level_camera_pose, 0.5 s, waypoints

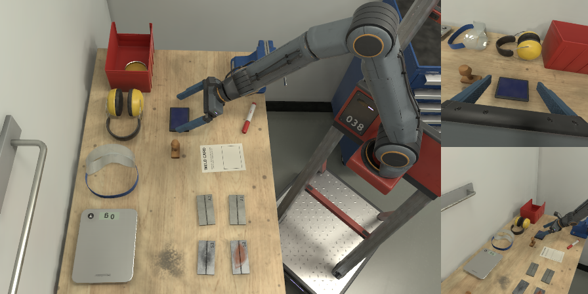R -60 1145 794, -77 64 -2, -3 0 100, 128. Camera 1193, 6 86 50, 100 -7 0
R485786448423564498497500600128

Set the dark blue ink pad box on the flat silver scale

R483793448424564498497500600128
